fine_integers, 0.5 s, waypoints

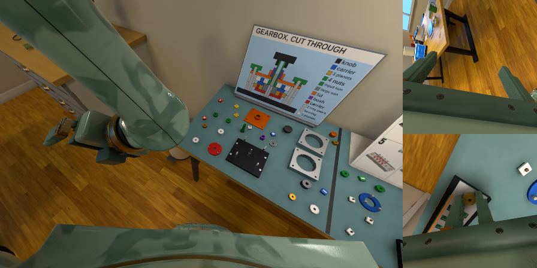R 126 -579 804, 1 0 -100, 96 28 1, 21. L 290 242 1047, 3 85 -53, 20 -52 -83, 110. Base. Camera 157 3 1311, 56 3 -83, 5 -100 0
12605,-57882,80396,18763,25087,139,2097,29031,24198,104681,-21196,-1979,-1502,11000,0,0,0

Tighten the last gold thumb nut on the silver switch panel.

12593,-57851,80348,29135,11775,190,1454,29065,24203,104683,-21196,-1975,-1501,11000,29,28,1
